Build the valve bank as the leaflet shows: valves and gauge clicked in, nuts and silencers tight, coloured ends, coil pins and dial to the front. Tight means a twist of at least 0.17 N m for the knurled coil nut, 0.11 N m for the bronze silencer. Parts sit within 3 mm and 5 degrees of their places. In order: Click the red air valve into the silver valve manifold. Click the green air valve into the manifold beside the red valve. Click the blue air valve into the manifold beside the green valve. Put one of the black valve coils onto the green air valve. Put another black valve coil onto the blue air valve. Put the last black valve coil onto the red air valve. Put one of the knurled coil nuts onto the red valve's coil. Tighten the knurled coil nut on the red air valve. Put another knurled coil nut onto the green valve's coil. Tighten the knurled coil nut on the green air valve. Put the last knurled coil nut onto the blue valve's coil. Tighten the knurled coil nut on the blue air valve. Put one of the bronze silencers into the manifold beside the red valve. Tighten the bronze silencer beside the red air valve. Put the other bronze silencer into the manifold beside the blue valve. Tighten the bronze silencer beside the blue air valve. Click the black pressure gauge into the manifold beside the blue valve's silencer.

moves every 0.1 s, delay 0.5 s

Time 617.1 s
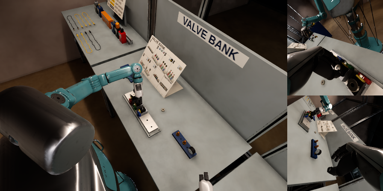C552 R571702284534585541500456590030t515524625i524569625m506569625e501696207 L492718410499600500459500591021t517472625i524436625m506436626e423669402

L500500499500448499500t499493500i500505500m500506500e480522481
L500500500500447499500t499493500i500505500m500506500
L500500500501446500500t500499499i500505500m500506499
L501500500501445500500i499506500m500502499e519534473
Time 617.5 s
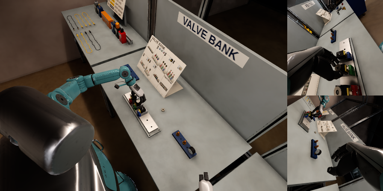C552 R571702284534585541500456590030t515524625i524569625m506569625e501696207 L492718410499600500406499534030t516476625i524431625m506431626e402670402

L501500500501444500500t501495499i499501500m500503499
L500500500501464500500t501490498i499501499m500503498
L500500500501507501500t502486497i499502498m500505498
L500501500500541501500i499504498
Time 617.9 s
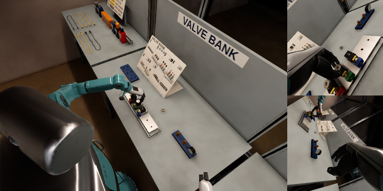C552 R571702284534585541500456590030t515524625i524569625m506569625e501696207 L492718410499600499409499458020t514471625i524436626m506436626e398680393

L499500501500554500500
L500500500499555500500t500488497m500505498
L501500500499554500500
L500500501499553500500
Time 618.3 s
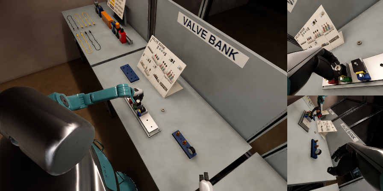C552 R571702284534585541500456590030t515524625i524569625m506569625e501696207 L492718410500600500433500425018t514470625i524438625m506437626e405687387

L500500501499553499500e524493509
L501500500499554499500
L501500500500555499500
L501500500500556500500
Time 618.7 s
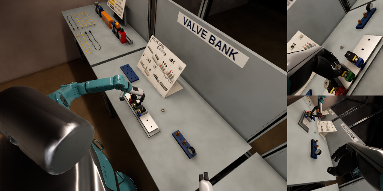C552 R571702284534585541500456590030t515524625i524569625m506569625e501696207 L492718410499600500400499494017t515469625i523437625m506437626e398674398

L501500499499556500500
L501499499499549501500t498489497m500506498
L501499499500529501500
hold
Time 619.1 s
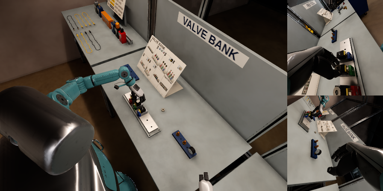C552 R571702284534585541500456590030t515524625i524569625m506569625e501696207 L492718410500600500425500566017t516469625i524437625m506437626e411671401

L500499499500502500500
hold
hold
hold
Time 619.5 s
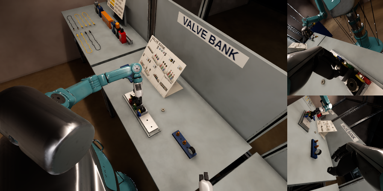C552 R571702284534585541500456590030t515524625i524569625m506569625e501696207 L492718410500600500480500598017t515469625i524437625m506437626e430668401

L501500499500497500500t498490497i500504499m500505498
L501500499500494500500t499495499i500502500m500502499
L500500499500492500500t500501500i500499500m500499500e490499503
L500500500500488500500m500499500
L500500500500479500500t501501500i500497500m500498500
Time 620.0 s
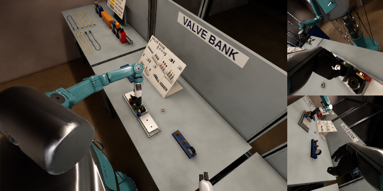C552 R571702284534585541500456590030t515524625i524569625m506569625e501696207 L492718410500600500482500598017t515469625i524437625m506437626e430668401

L500501500500470500500t500501500i500497500m500498500
L499501500500459500500t501503500i500496500m500496500
L499500500500451500500t501505499i500496500m500495500
L499500500500448500500i500498500
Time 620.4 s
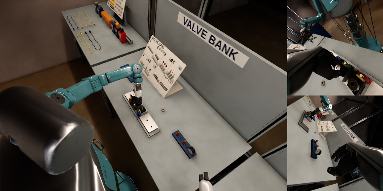C552 R571702284534585541500456590030t515524625i524569625m506569625e501696207 L492718410500600500472500596019t514471625i524436625m506436626e426668402

L500500500500447500500t500494499i500503500m500505499
L500500500500448499500t500494500i500505500e470507490
L500500500500450499500t500495500e482518484
L500500500500449499500t500501500i500505500m500505500
